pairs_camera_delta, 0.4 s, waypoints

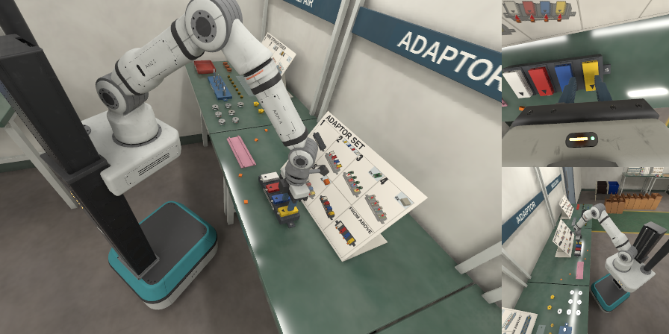R 127 121 769, -7 71 70, 29 69 -67, 35. Base. Camera 1480, 7 -71 -70

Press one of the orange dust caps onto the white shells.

position x=-26 y=-119 z=+89 rotation rx=-1.8 ry=+18.6 rz=+19.0 grip=-6 | base forward=+0 left=+0 turn_left=+0.0
